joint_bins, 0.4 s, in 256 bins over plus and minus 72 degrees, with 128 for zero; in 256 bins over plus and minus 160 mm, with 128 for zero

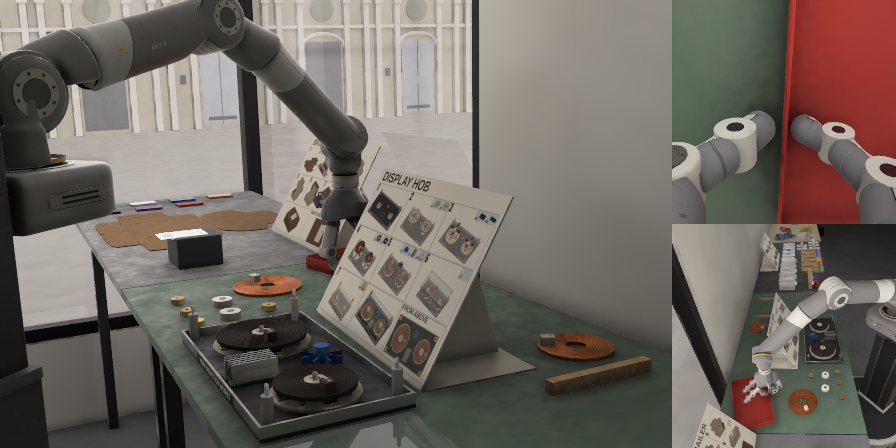R joints 13 68 -6 64 -7 56 -12, 723 -193 880, 0 0 -100, 92 -40 0, 11, tips 0 -19 176, 30 125 157, 0 15 178, -30 123 158. Torso joints 896. Base. Camera -724 -929 1292, 87 46 -19, 46 -89 -4

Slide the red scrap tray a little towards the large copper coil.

128 128 128 128 128 128 128 0 128 132 128 128 128 128 128 125 128 128 128 128 128 128 128 128
